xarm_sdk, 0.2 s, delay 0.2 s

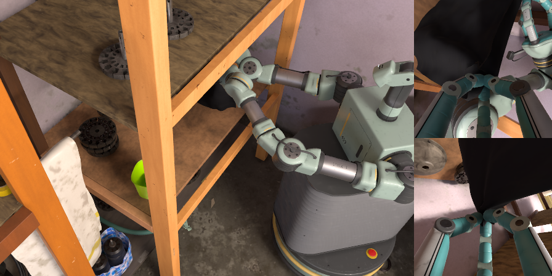R 605 -585 863, 83 22 -52, 26 67 70, 4, tips 0 -9 146, 12 3 146, -5 8 148. L 472 -386 862, -5 -87 -50, 59 -43 68, 1, tips 0 8 146, 5 -1 147, -12 -5 148. Camera 817 760 1920, -15 -61 -77, -98 21 3
right.set_servo_cartesian([605.0, -585.4, 862.9, 126.5, 29.7, 125.1])
right.set_gripper_position(24)
right.move_thumb(0.0, -8.8, 145.9)
right.move_index(11.5, 2.9, 146.4)
right.move_middle(-5.1, 7.9, 147.7)
left.set_servo_cartesian([471.8, -386.4, 862.0, 126.1, 32.3, 18.3])
left.set_gripper_position(6)
left.move_thumb(0.0, 7.6, 146.0)
left.move_index(5.2, -1.1, 146.7)
left.move_middle(-11.9, -4.5, 148.1)

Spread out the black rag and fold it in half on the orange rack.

right.set_servo_cartesian([608.1, -584.4, 848.6, 129.3, 29.0, 125.9])
right.set_gripper_position(139)
right.move_thumb(0.0, 12.5, 132.2)
right.move_index(-17.7, -10.2, 125.5)
right.move_middle(22.4, -12.8, 122.6)
left.set_servo_cartesian([473.5, -385.2, 847.2, 128.2, 31.7, 19.3])
left.set_gripper_position(154)
left.move_thumb(0.0, -13.1, 132.8)
left.move_index(-23.4, 13.1, 123.0)
left.move_middle(20.2, 11.4, 124.0)
